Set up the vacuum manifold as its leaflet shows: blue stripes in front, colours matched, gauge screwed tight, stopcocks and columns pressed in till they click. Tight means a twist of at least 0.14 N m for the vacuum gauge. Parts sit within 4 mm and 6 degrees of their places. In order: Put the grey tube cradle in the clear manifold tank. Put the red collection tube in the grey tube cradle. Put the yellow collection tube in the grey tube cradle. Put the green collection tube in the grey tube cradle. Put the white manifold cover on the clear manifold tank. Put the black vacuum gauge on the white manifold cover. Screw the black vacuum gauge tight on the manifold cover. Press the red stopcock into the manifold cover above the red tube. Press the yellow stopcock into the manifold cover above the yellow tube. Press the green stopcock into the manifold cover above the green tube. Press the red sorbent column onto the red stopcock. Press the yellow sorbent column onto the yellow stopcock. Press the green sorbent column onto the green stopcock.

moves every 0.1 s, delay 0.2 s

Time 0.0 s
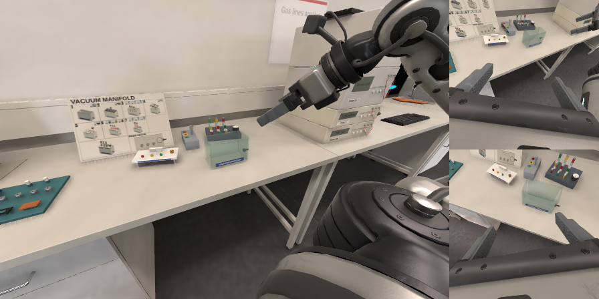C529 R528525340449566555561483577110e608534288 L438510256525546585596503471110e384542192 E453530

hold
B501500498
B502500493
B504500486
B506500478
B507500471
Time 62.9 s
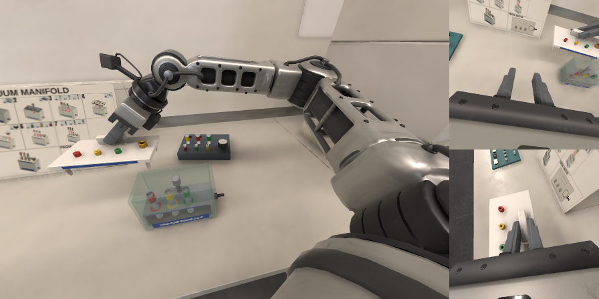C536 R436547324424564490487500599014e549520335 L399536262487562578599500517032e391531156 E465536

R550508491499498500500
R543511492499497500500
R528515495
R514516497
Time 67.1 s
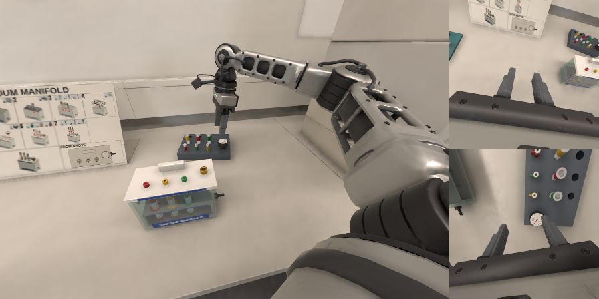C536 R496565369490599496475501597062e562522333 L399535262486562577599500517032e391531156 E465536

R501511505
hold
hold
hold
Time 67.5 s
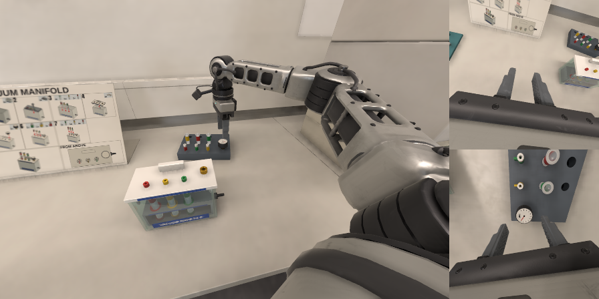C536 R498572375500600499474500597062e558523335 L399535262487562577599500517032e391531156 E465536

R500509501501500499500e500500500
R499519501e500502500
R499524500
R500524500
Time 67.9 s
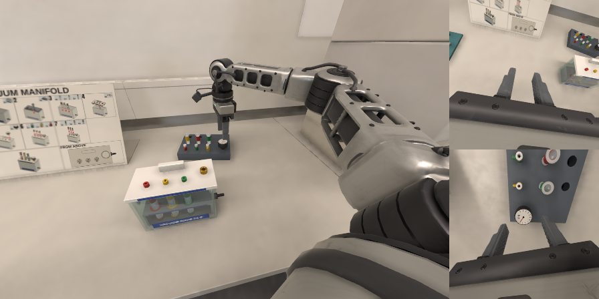C536 R498575375501600501474500597062e558523335 L399535262487562578599500517032e391531156 E465536

R500521500
R500518500
R500510500
hold
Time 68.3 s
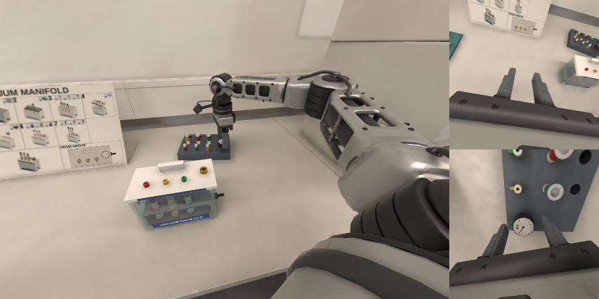C536 R498584375501600500474500597062e558526335 L399535262487562577599500517032e391531156 E465536

hold
R500500500500500500460
R500500500500500500460
R500500500500500500460
R500500501500500500490
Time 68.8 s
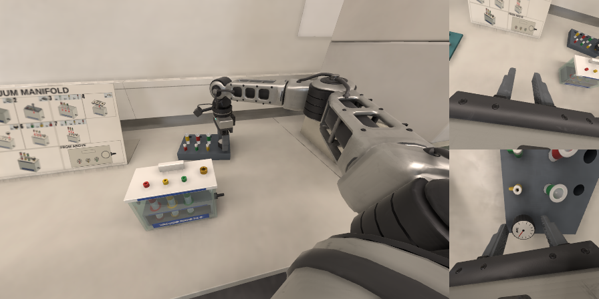C536 R498586375501600501474500597056e558527335 L399535262487562578599500517032e391531156 E465536

R500500501500500500490
R500500500500500500490
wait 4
R500490500
R500478499
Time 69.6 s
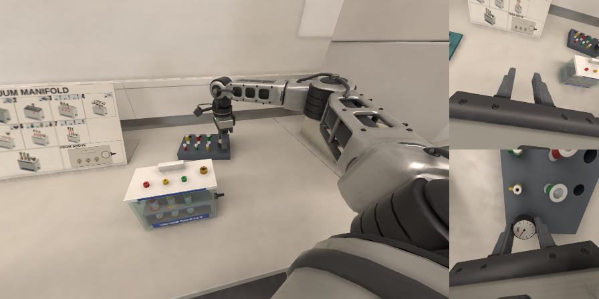C536 R498586375501600500474500597038e558527335 L399535262487562578599500517032e391531156 E465536

R500467493
R501462486
R503458479
R503457474
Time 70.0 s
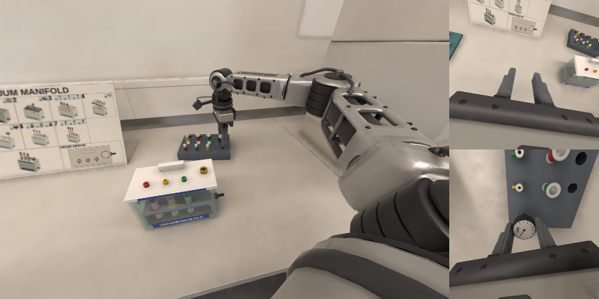C536 R498578374501600500474500597038e558525335 L399535262487562577599500517032e391531156 E465536

R504458472
R503462473500499499500
R503471479
R502481486
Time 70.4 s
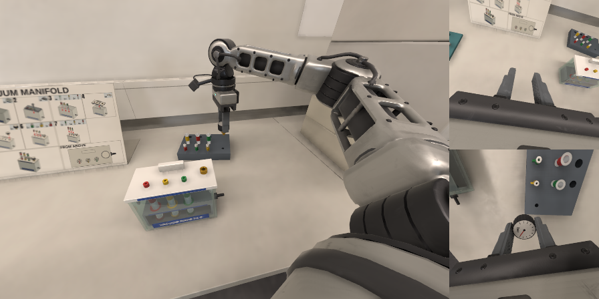C536 R499560364500600501474499597038e563518332 L399535262487562578599500517032e391531156 E465536

R501491494
hold
hold
B499500501
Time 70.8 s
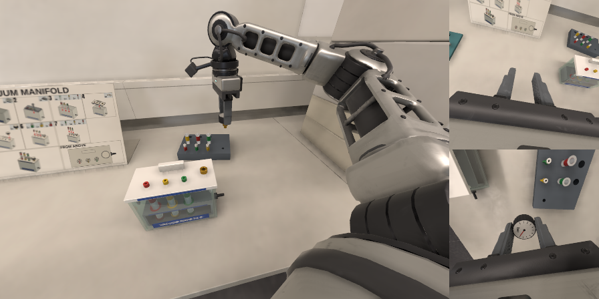C536 R500551357501600501473499596038e564515331 L399535262487562578599500517032e391531156 E465536

B491500506
B477500516
B462499526
R501498497 L501499496 B450498534
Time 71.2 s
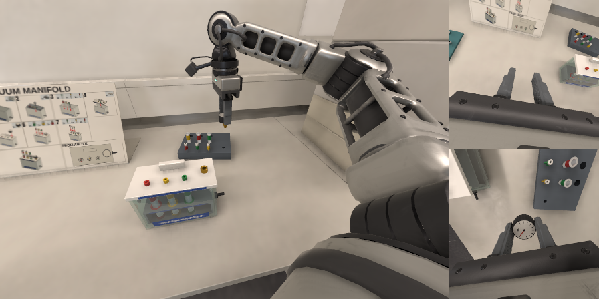C536 R500551357501600500474500596038e565515331 L399536262487562577599500517032e390531157 E465536

R500499498 B445498538
B446498538
B452499534
B464499526
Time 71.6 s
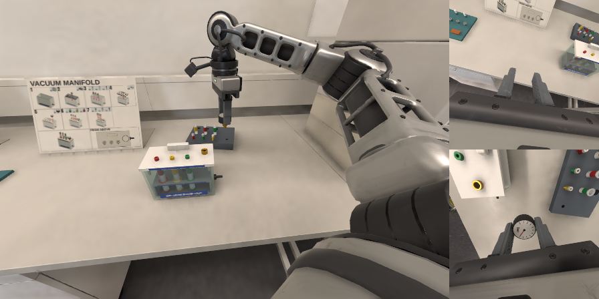C536 R500551357501600501473499596038e564515333 L399535262487562578599500517032e388531160 E465536

B480500515
R500501502 L499501503
hold
hold
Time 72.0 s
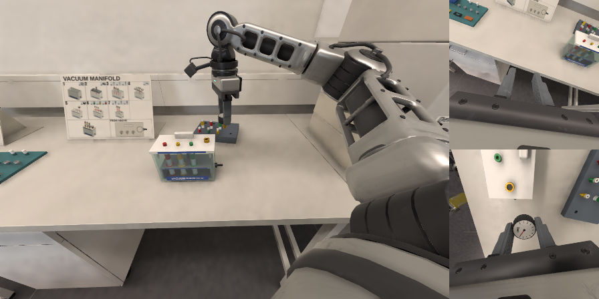C536 R500551357501600501473499596038e564515332 L399535262486561578599500517032e391532156 E465536

hold
hold
hold
hold
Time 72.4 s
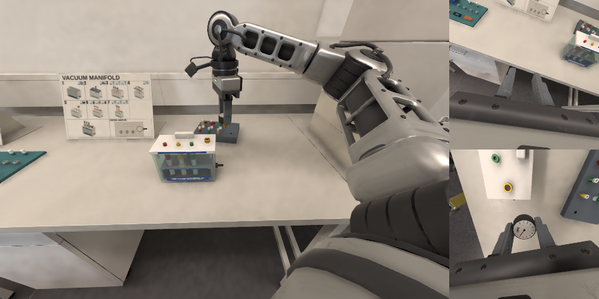C536 R500551357501600501473499596038e564515331 L399535262487562578599500517032e391531156 E465536

R491498494
R480496488
R470496482500499500500
R467499480
R476507485500499501500
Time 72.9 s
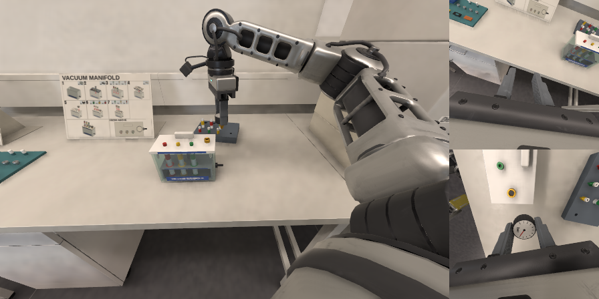C536 R496550355501600501474499596038e561514332 L399535262487562577599500517032e391531156 E465536

R489514493
R498511498
hold
R500500500
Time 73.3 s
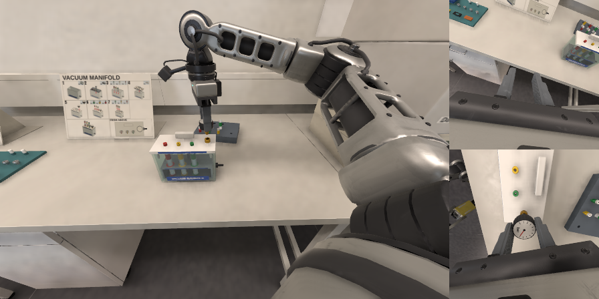C536 R486553349501600501472499596038e555514333 L399536262487562577599500517032e391531156 E465536

hold
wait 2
R500500500
R500502500
R500504501
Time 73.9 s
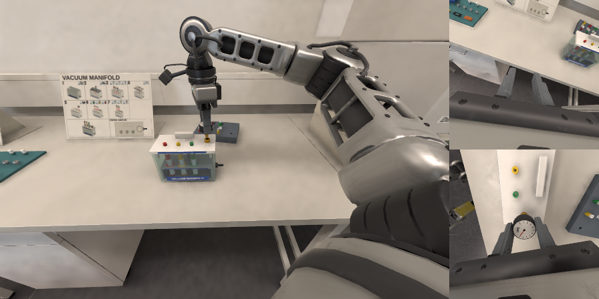C536 R486554349500600501472499596038e555515333 L399536262487562578599500517032e391531156 E465536

R500505501
R500504500
R500504500
R500504500
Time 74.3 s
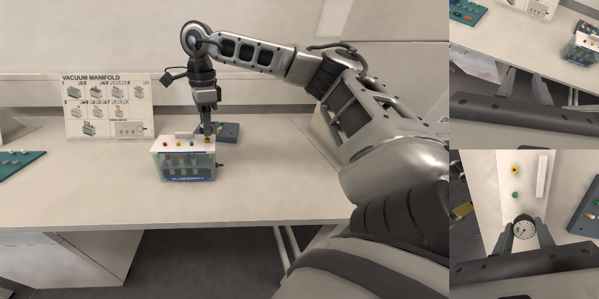C536 R486556349500600501472499596038e555515333 L399536262487562577599500517032e391531156 E465536

R500504500
R500503500
R500502500500500499500
hold
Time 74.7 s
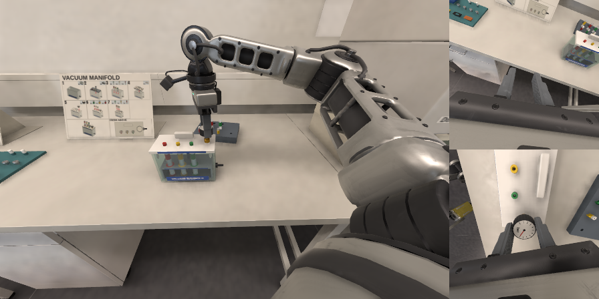C536 R486557349500600501472499596038e555516334 L399536262487562578599500517032e391531156 E465536

hold
R500500500500500500500
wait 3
R500501500499522500500
R500501501499543500500
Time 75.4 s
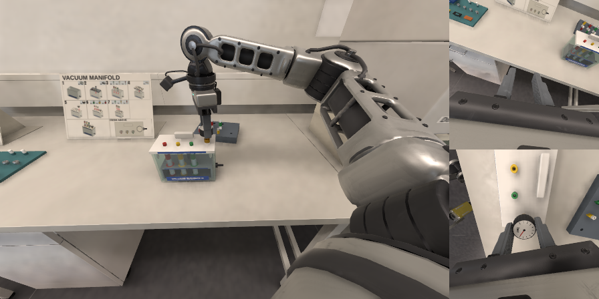C536 R486557349501600502472499596038e555516334 L399536262487562577599500517032e391531156 E465536

R500501501500552500500
R500501500500553501500
R500501500500553501500e502494498
R500501500501552501500
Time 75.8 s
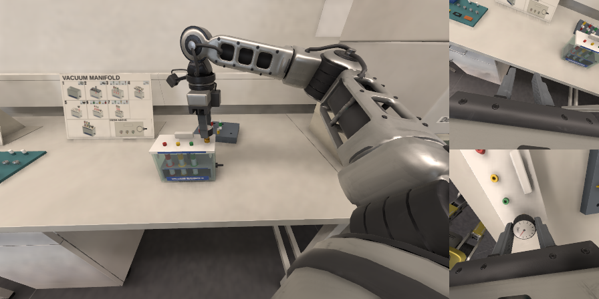C536 R486557349501600501522499597038e555516334 L399536262487562578599500517032e391531156 E465536

R500501500501553501500
R500501500501553501500
R500501500501553501500
R500501500501552501500
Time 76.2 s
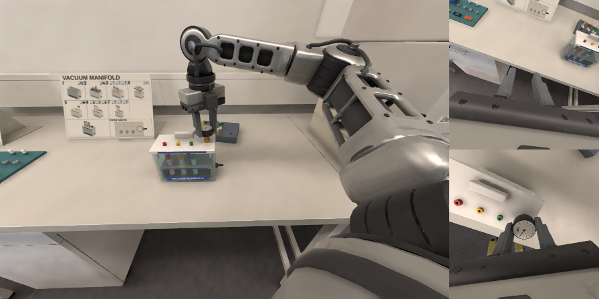C536 R486557349501600501585499553038e555514333 L399535262487562578599500517032e391531156 E465536

R500501500501552501500e501494498
R500502500501553500500
R500501500501553500500
R500502500501553501500
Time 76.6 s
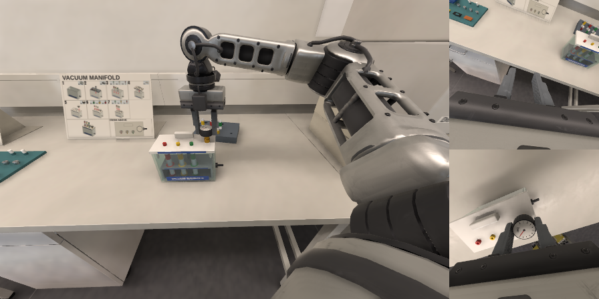C536 R486557349501600500598499478038e555512332 L399535262487562578599500517032e391531156 E465536

R500502500501553501500
R500502500501549500500
R500502500501531500500e501495498
hold
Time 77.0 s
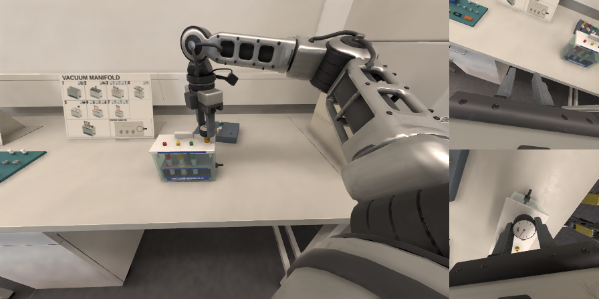C536 R486557349501600500553500415038e555510332 L399535262487562578599500517032e391531156 E465536

R500501500501502500500
hold
hold
R500500500500500500500
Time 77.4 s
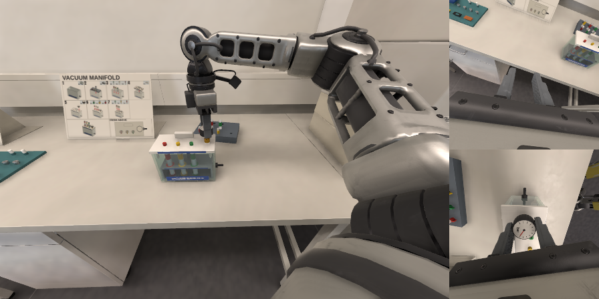C536 R486557349501600500527500404038e555509331 L399535262487562578599500517032e391531156 E465536

hold
hold
hold
R500500500500500500514
R500500500500500500512
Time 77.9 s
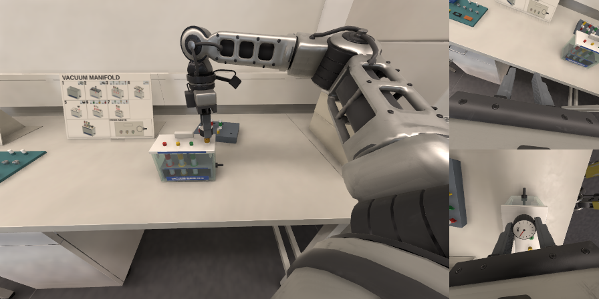C536 R486557349501600500527500404038e555509331 L399535262487562577599500517032e391531156 E465536

R500500500501498500500
R500500500501480500500
R500501501501458500500
R500502501500447500500
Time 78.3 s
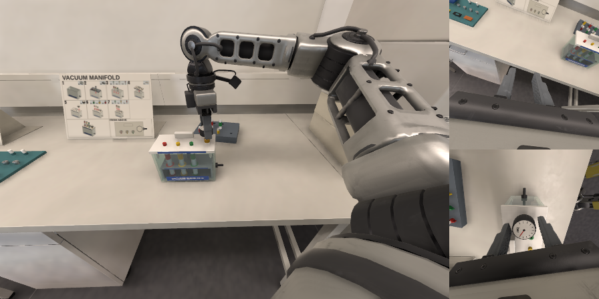C536 R486557349501600500528500404050e555509331 L399535262487562578599500517032e391531156 E465536

R500501500499445499500
R500500500500444499500
R500500500500444500500e500502501
R500500500499444500500
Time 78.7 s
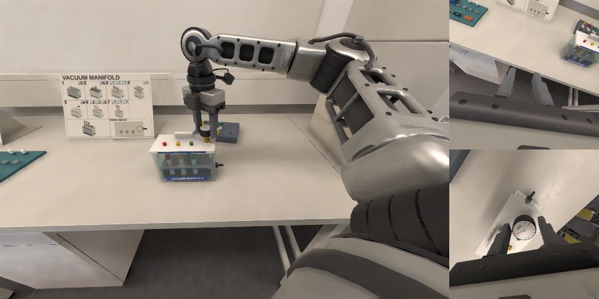C536 R486558349501600501583500445050e555512332 L399535262487562578599500517032e391531156 E465536

R500500500500444499500
R500501500500444499500
R500500500500444500500
R500500500499444500500
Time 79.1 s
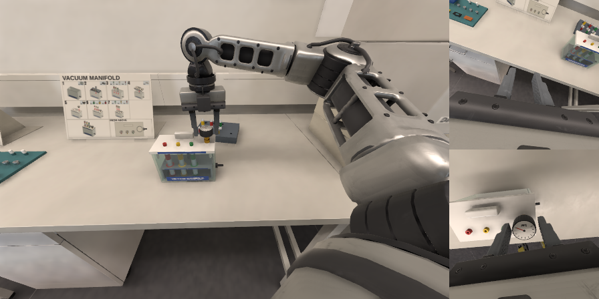C536 R486558349501600501597499525050e555514333 L399536262487562578599500517032e391531156 E465536

R500500500499444499500e499501500
R500500500500444499500
R500499500500444500500
R500500500499444500500
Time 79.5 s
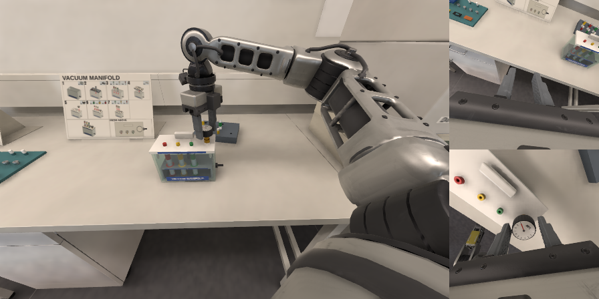C536 R486558349501600501547499588050e555515333 L399536262487562577599500517032e391531156 E465536

R500501500499444499500
R500500500500444499500
R500500500500444500500e501500500
R500500500500445500500
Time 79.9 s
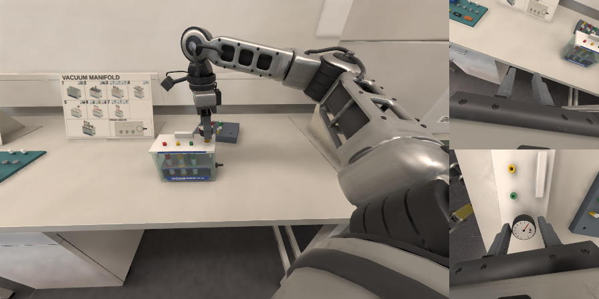C536 R486558349501600501466500594050e555517334 L399535262487562578599500517032e391531156 E465536

R500500500500445499500
R500500500499444499500
R500500500499444499500
R500500500500444499500
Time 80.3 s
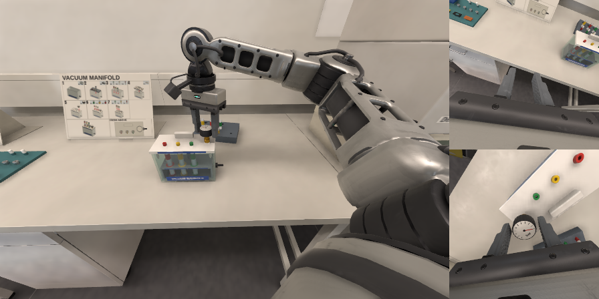C536 R486558349501600501408500539050e555518334 L399535262487562578599500517032e391531156 E465536

R500500500500444499500
R500500500499444499500e500500500
R500500500499446499500
R500500500500463500500
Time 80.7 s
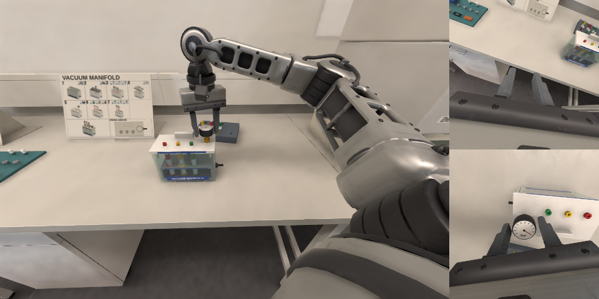C536 R486558349501600501409501458050e554520335 L399535262487562577599500517032e391531156 E465536

R500501500500484500500
hold
hold
R500500500500501500482
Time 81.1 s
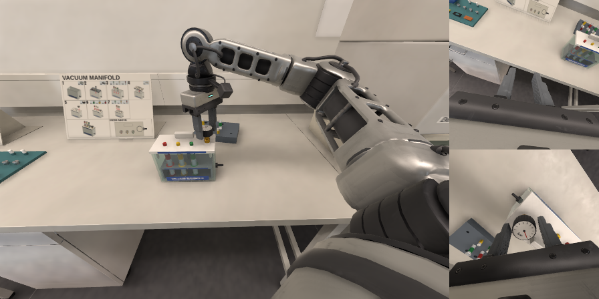C536 R486558349501600501445501417050e554521335 L399536262487562578599500517032e391531156 E465536

hold
hold
hold
R500500500500501500492
